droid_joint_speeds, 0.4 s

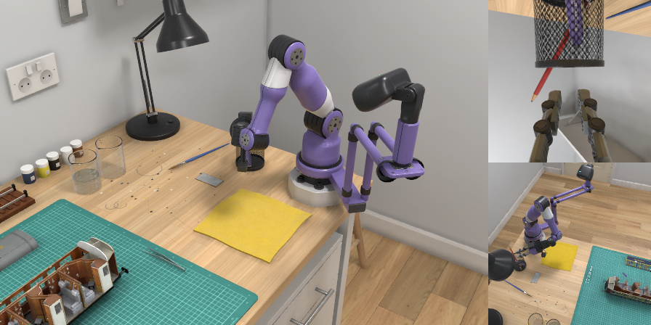R joints -26 27 136 78 46 85, 153 -138 136, -28 -89 -35, 96 -29 -3, 19. Camera 400 1119 807, -16 -84 -52, -98 18 0

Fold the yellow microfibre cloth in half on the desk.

[-0.16, -0.62, -0.04, 0.00, 0.40, -1.24, 0.67]
